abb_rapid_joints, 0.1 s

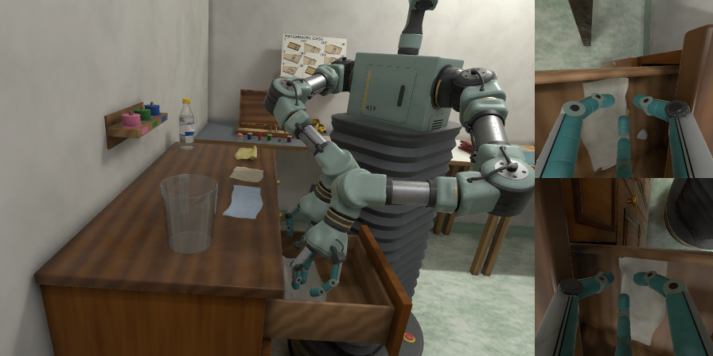R joints 82 -7 -119 84 -134 97 136, 456 22 96, 17 -32 -93, -32 88 -36, 32, tips 0 -24 147, 21 12 146, -21 12 147. L joints 60 36 -79 92 -151 78 26, 581 169 95, 35 -12 -93, 92 -16 37, 32, tips 0 24 146, 21 -12 147, -21 -12 147. Torso joints 395. Base. Camera 1062 551 565, -63 -70 -35, -76 65 7
T_ROB_R: MoveAbsJ [82.5,-6.7,-118.8,83.6,-133.9,97.5,136.1], vmax, fine, tool0;
T_ROB_R: g_MoveTo 31.9;
T_ROB_R: Set_thumb [0.0,-24.2,146.6];
T_ROB_R: Set_index [20.6,12.2,146.3];
T_ROB_R: Set_middle [-20.6,11.8,146.8];
T_ROB_L: MoveAbsJ [59.7,35.7,-79.1,91.9,-151.1,78.3,26.4], vmax, fine, tool0;
T_ROB_L: g_MoveTo 31.7;
T_ROB_L: Set_thumb [0.0,24.0,146.5];
T_ROB_L: Set_index [20.6,-12.0,146.6];
T_ROB_L: Set_middle [-20.5,-11.9,146.6];
Set_torso [394.8];
Set_base [0.0,0.0,0.0];

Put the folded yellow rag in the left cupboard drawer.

T_ROB_R: MoveAbsJ [91.4,-0.5,-115.9,95.4,-127.9,97.5,123.9], vmax, fine, tool0;
T_ROB_R: g_MoveTo 31.8;
T_ROB_R: Set_thumb [0.0,-24.7,146.5];
T_ROB_R: Set_index [20.7,12.2,146.2];
T_ROB_R: Set_middle [-21.1,11.9,147.0];
T_ROB_L: MoveAbsJ [67.0,34.5,-81.7,99.4,-149.5,89.7,26.2], vmax, fine, tool0;
T_ROB_L: g_MoveTo 31.4;
T_ROB_L: Set_thumb [0.0,24.4,146.4];
T_ROB_L: Set_index [20.6,-11.5,146.6];
T_ROB_L: Set_middle [-20.6,-12.1,146.6];
Set_base [0.0,-0.1,0.0];
